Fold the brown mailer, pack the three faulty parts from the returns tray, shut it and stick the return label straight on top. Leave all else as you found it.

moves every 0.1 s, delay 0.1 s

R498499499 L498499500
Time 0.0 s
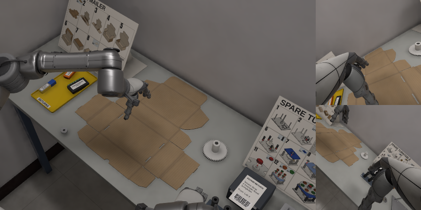C550 R516746356501600500551499586104t509490633i525612635m507613635r489613631e524736260 L479749459499600500449499414104t509510633i525388635m506387635r489387631e379703452

R498497499 L499497499
R499493500e500493500 L499493499e502495500
R499487500e500487500 L498487499e502489500
R498482499e500482500 L498482500e502484500
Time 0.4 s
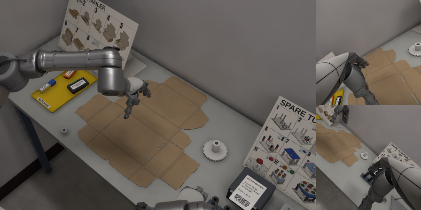C550 R516743356500600500551499586104t509490633i525612635m507613635r489613631e524733260 L479746459499600500449499414104t509510633i525388635m506387635r489387631e379700452

R498477499e500478500 L498478500e502481499
R498473500e500475501 L498473499e502478498
R498475500e500477501 L498475499e502480499
R499479499e500479500 L499478500e502481500
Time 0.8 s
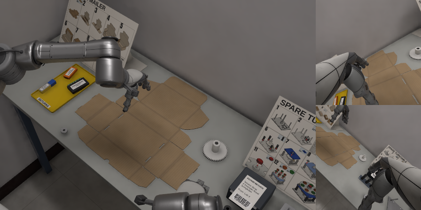C550 R516732356500600500551499586104t509490633i525612635m507613635r489613631e524723261 L478735459499600500449499414104t509510633i525388635m506387635r489387631e379690451

R499478499e500479500 L499479500e503480500
R498477499e500478500 L499478499e502479499
R498478500e500478500 L498478499e502481499
R498480500e500480500 L498479500e502483500
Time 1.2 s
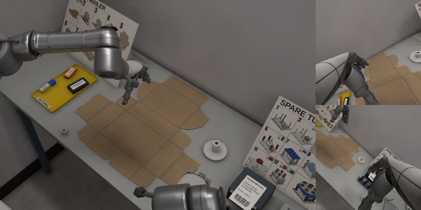C550 R516724356500600500551499586104t509490633i525612635m507613635r489613631e524713261 L479727459499600500449499414104t509510633i525388635m506387635r489387631e379681451

R499479500e500480500 L498479500e502482500
R499479499e500480500 L498479499e502481500
R498479499e500479500 L498479499e502480500
R498477499e500477500 L498477499e502479499
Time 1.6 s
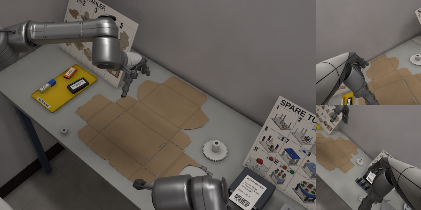C550 R516713356500600500551499586104t509490633i525612635m507613635r489613631e524704261 L479717459499600500449499414104t509510633i525388635m506387635r489387631e379672451

R498478500e500479500 L498479500e502481499
R498480500e500481500 L499480500e502483500
R499480500e500480500 L499480500e503482500
R499480499e500480499 L498480499e502481500
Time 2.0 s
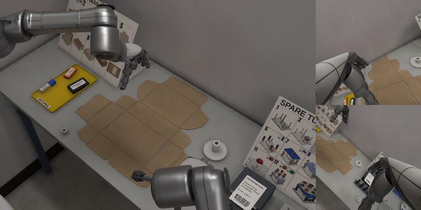C550 R516706356500600500551499586104t509490633i525612635m507613635r489613631e524695261 L479709459499600500449499414104t509510633i525388635m506387635r489387631e379663451

R498483499e500482499 L498483499e502483501
R497489499e500487499 L498488499e502488501
R498495499
hold
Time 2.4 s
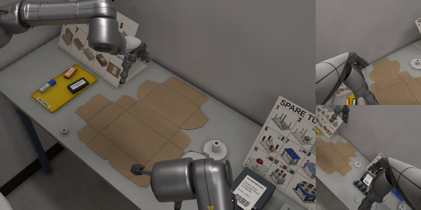C550 R516701356500600500551499586104t509490633i525612635m507613635r489613631e524690260 L478704459499600500449499414104t509510633i525388635m506387635r489387631e379657452

R499498500
hold
hold
B500501499
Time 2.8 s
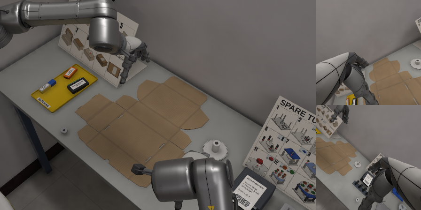C550 R516701356500600500551499586104t509490633i525612635m507613635r489613631e524690260 L479704459499600500449499414104t509510633i525388635m506387635r489387631e379657452

B503507490
B508518474
B513529458
B515534451
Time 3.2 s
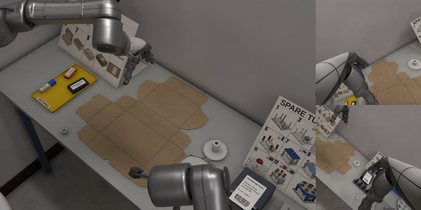C550 R514701352500600501557499582104t509490633i525612635m507613635r489613631e514689256 L485704457499600500442500418104t509510633i525388635m506387635r489387631e384658458

B514532454
B510523466
B504510485
hold
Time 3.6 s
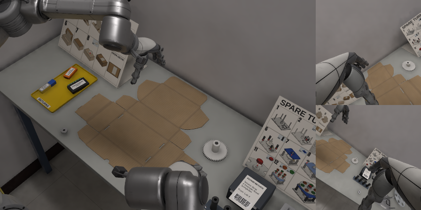C550 R509701349501600500565499576104t509490633i525612635m507613635r489613631e501691252 L490704457499600500435499424104t509510633i525388635m506387635r489387631e392657465

hold
hold
hold
hold
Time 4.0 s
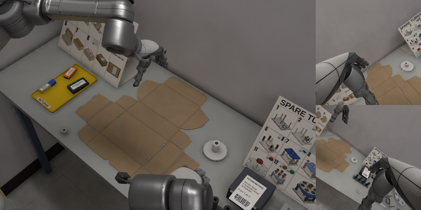C550 R509701347501600500565499576104t509490633i525612635m507613635r489613631e501690252 L491704456499600500435499424104t509510633i525388635m506387635r489387631e392657465

hold
hold
hold
hold
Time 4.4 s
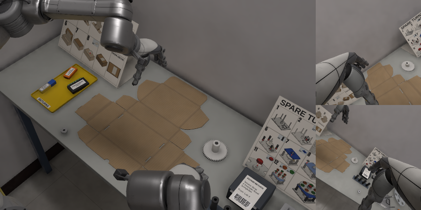C550 R510701347500600500565499576104t509490633i525612635m507613635r489613631e501691252 L491704455499600500435499424104t509510633i525388635m506387635r489387631e392657465

L498501498498500499500
L498503494493500497500
L499505487489500496500e498506504
L499506480485500494500e497506505
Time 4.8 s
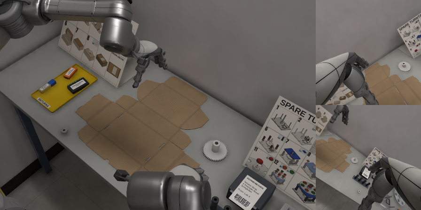C550 R509701348501600500565499576104t509490633i525612635m507613635r489613631e501690252 L491706451503599488434493425104t509510633i525388635m506387635r489387631e390659467

L500505474480499493500e494510508
L499504469475498492500e491514511
L498500466469496491500e488516513
L498493464464494490500e486518514
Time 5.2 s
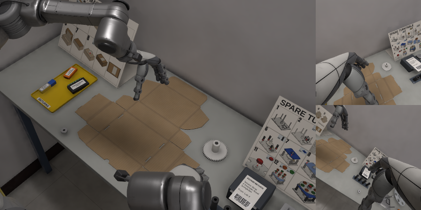C550 R510701347500600500565499576104t509490633i525612635m507613635r489613631e501690252 L492708437514589457435475428104t509510633i525388635m506387635r489387631e386664471

L497485465459491490500e484521515
L496477468455488492500e481523516
L496468474450485493500e480525516
L496459486446482495500e477526516
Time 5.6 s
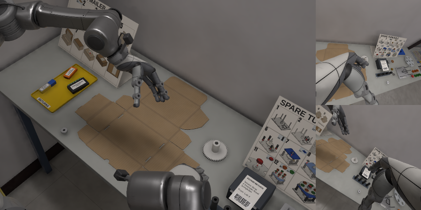C550 R510701348500600500565499576104t509490633i525612635m507613635r489613631e501690252 L492694420539533414443435449104t509510633i525388635m506387635r489387631e378671478

L496454502443480497500e476529515
L497452517439478500500e475531514
L498453529434477504500e476530512
L499456534430479509500e482532509
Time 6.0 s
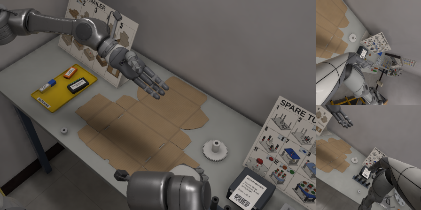C550 R509701348500600500565499576104t509490633i525612635m507613635r489613631e501690252 L493673427564468430454411498104t509510633i525388635m506387635r489387631e367681484

L499459533427483513500e490532505
L501464533424488516500e498534502
L502474541424490516500e500537500
L502488554426489515500
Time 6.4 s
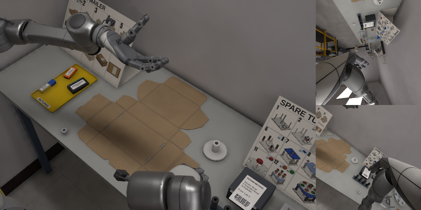C550 R510701347500600500565499576104t509490633i525612635m507613635r489613631e501690252 L496656449586450511464457583104t509510633i525388635m506387635r489387631e364693485

L501506567429487515500e499541498
L497525572433485516500e497542497
L492543566437486519500e495541496
L487557554440488521500e495541494
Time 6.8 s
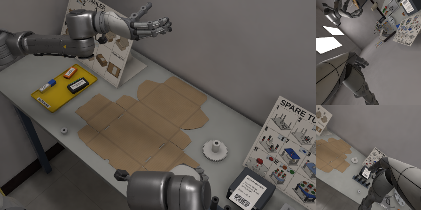C550 R510701348500600500565499576104t509490633i525612635m507613635r489613631e501690252 L496668478586501551450525583104t509510633i525388635m506387635r489387631e361708485

L481568542445489523500e494540493
L473577537452489526500e490537493
L465580532462491527500e488533493
L458578528471494527500e486530493
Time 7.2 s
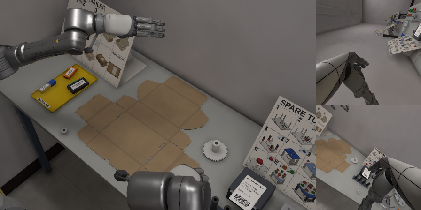C550 R510701348500600500565499576104t509490633i525612635m507613635r489613631e501691252 L485704494566565538425549544104t509510633i525388635m506387635r489387631e356724482

L453572522478497526500e486526493
L452562514483500524500e486520494
L453554506485503522500e487516495
L456545501486505519500e489514495
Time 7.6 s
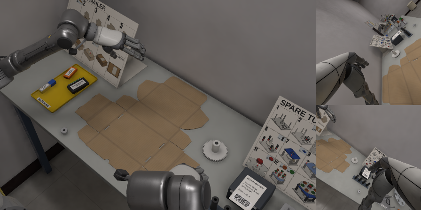C550 R509701348500600500565499576104t509490633i525612635m507613635r489613631e501691252 L464734500537591516411531533104t509510633i525388635m506387635r489387631e349735479

L460536498488506515500e491512495
L465528497490506512500e493510496
L470521496492505510500e495508497
L477515496494504507500e497505498
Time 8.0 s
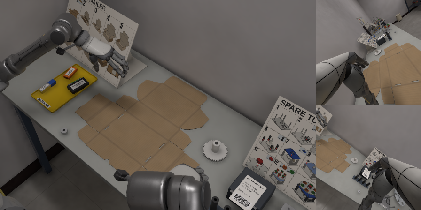C550 R509701348500600500565499576104t509490633i525612635m507613635r489613631e501691252 L447748497519598498409519537104t509510633i525388635m506387635r489387631e344740477

L484509497496503505500e499503498
L491504499498502503500
hold
hold
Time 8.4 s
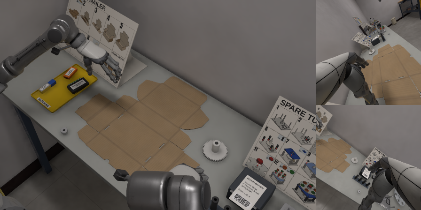C550 R509701348500600500565499576104t509490633i525612635m507613635r489613631e501691252 L444750497516599494409517539104t509510633i525388635m506387635r489387631e343741476

hold
hold
L498499499
L497498499
hold
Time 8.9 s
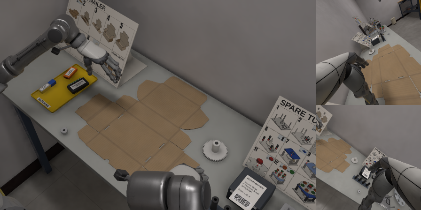C550 R509701348500600500565499576104t509490633i525612635m507613635r489613631e501691252 L443750497516599494409517539104t509510633i525388635m506387635r489387631e343741476

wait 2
R498499500
R496501502501500503500
R492503504503500507500
R489505506504501511500
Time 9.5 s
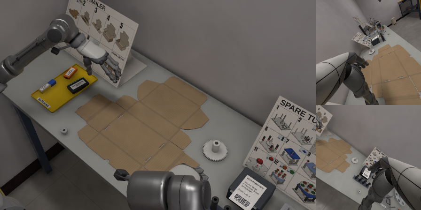C550 R508701348497600501565501576104t509490633i525612635m507613635r489613631e501691252 L443750497516599494409517539104t509510633i525388635m506387635r489387631e343741476

R486506508505502515500e503509502
R483507511507502520500e504514505
R480506514508502525500e505517505
R477504516508503530500e506519508
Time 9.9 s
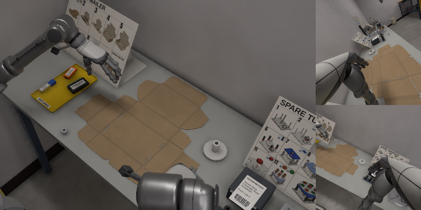C550 R501704353472595510565511575104t509490633i525612635m507613635r489613631e502697253 L443750497516599494409517539104t509510633i525388635m506387635r489387631e343741476

R475500518508504534500e506522508
R476496521508505539500e507525512
R478491523507506543500
R481485524505507548500
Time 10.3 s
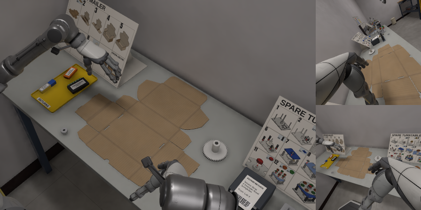C550 R489703362428565523557537574104t509490633i525612635m506613635r489613631e505707258 L443750497516599495409517539104t509510633i525388635m506387635r489387631e343741476

R487481526503507552500
R496479530499506556500
R506479534495505560500e508533528
R517483538491504562500e507532530
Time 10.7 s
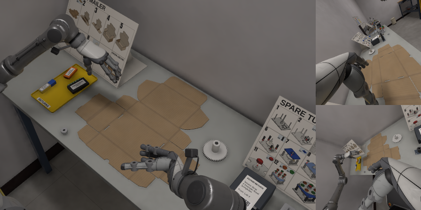C550 R485692375405495531519569570104t509490633i525612635m506613635r489613631e509720268 L443750497516599495409517539104t509510633i525388635m506387635r489387631e343741476

R526490544486502564500e506533533
R532502552481499566500e506532538
R535517561476496567500e505529541
R536532571471494568500e504526545
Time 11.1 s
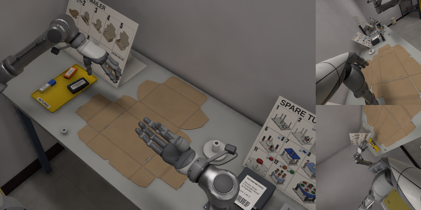C550 R499687397447427543447568551104t509490633i525612635m506613635r489613631e511733284 L443750497516599495409517539104t509510633i525388635m506387635r489387631e343741476

R535543577467494569500e502522543
R536546575464496568500e502514538
R539540563463499564500e503504527
R540528544464503559500e505496515
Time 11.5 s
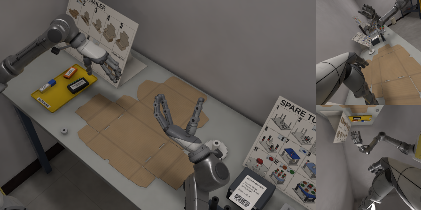C550 R519705431518440578403502524104t509490633i525612635m506613635r489613631e513739300 L443750497516599494409517539104t509510633i525388635m506387635r489387631e342741476

R536518525468505552500e505492505
R528512511471505547500
R519512504473504542500
R512514500473504537500
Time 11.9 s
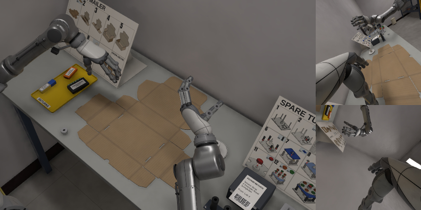C550 R535716442544506589425448541104t509490633i525612635m506613635r489613631e515735301 L443750497516599495409517539104t509510633i525388635m506387635r489387631e342741476

R505517499474504532500e503496507
R499520498475503528500e501502513
R495523499476502523500e501503517
R493524500477501518500e501503522
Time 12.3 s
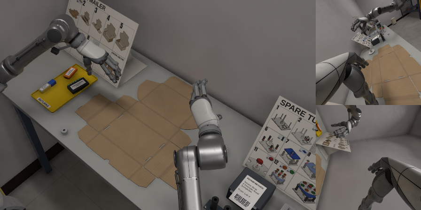C550 R536729441531562572457441569104t509490633i525612635m506613635r489613631e515735305 L443750497516599494409517539104t509510633i525388635m506387635r489387631e342741476

R490524500478499515500e499505525
R487523499479497512500e498506528
R484521498481495510500e497507529
R483519498482493509500e497506529
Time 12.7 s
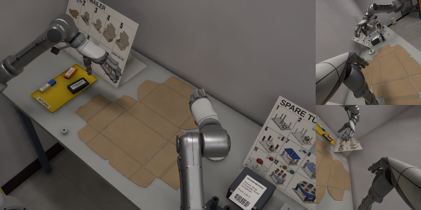C550 R530741440514585550464457583104t509490633i525612635m506613635r489613631e514738316 L443750497516599494409517539104t509510633i525388635m506387635r489387631e342741476

R482516497483492508500e497504528
R482512495485492506500e496503526
R482509495487492505500e496503523
R483507495489493505500e496502521
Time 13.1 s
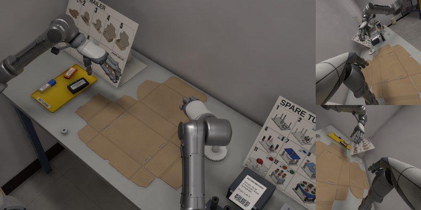C550 R523747438501595532458471586104t509490633i525612635m506613635r489613631e513740325 L443750497516599494409517539104t509510633i525388635m506387635r489387631e342741476

R485506494490493505500e496502519
R488503494492494504500e497500516
R490502496494495502500e498500513
R493501496496496501500e498500511
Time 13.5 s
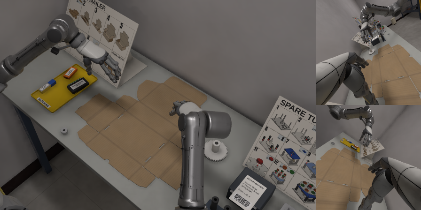C550 R517750436493598519451480585104t509490633i525612635m506613635r489613631e511741331 L443750497516599494409517539104t509510633i525388635m506387635r489387631e342741476

R495500497497498501500
R497499498499499501500
R499499499
hold
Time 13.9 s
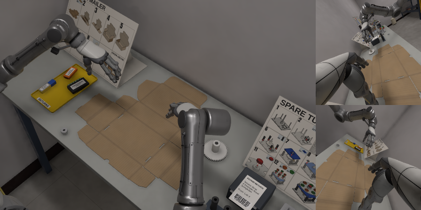C550 R515750435491598516449482584104t509490633i525612635m506613635r489613631e511741332 L443750497516599494409517539104t509510633i525388635m506387635r489387631e342741476

hold
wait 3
R498498498
hold
hold
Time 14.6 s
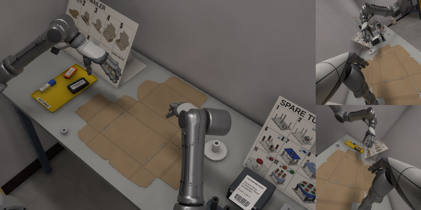C550 R515750435491598516449482584104t509490633i525612635m506613635r489613631e511741332 L443750497516599494409517539104t509510633i525388635m506387635r489387631e342741476

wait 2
Li498500500m499510500r500504501
Li495500500m499537491r499525499
Li493500500m499558467r499561478
Li494500500m501550450r500563450
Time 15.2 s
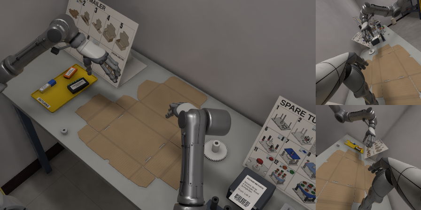C550 R515750435491598516449482584104t509490633i525612635m506613635r489613631e511741332 L443750497516599494409517539087t509510633i520388635m506427624r487419629e342741476

Lm501526461r502538445
Lm501507479r502510464
Lm501501492r501499488
Lr500500496
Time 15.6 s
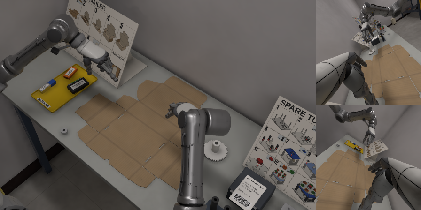C550 R515750435491598516449482584104t509490633i525612635m506613635r489613631e511741332 L443750497516599494409517539074t509510633i517388634m507453583r489457574e342741476

Lm500500498r500500498
hold
Ri498500500m499490500r500496501
Ri495500500m499463491r499475499
Ri493500500m499442467r499439478
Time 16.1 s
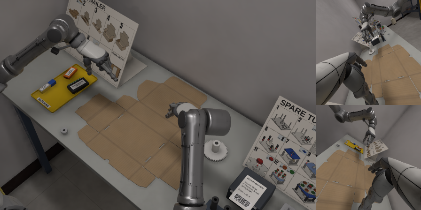C550 R515750435491598516449482584099t509490633i523612635m506598634r488605632e511741332 L443750497516599494409517539074t509510633i517388634m507453581r489457572e342741476

Ri494500500m501450450r500437450
Rm501474461r502462445
Rm501493479r502490464
Rm500498492r501501488
